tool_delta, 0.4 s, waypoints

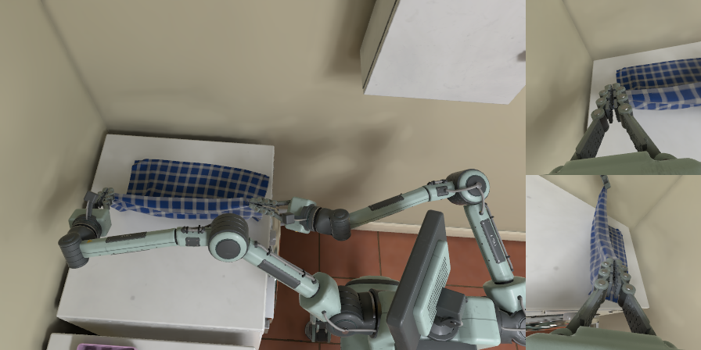R 20 1054 466, -81 42 39, 24 -37 90, 2. L -384 1050 488, -1 57 82, 100 0 1, 2. Camera 2070, 3 88 47, 100 -3 0

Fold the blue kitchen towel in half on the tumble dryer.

R500500500500500500498 L500500500500500500499
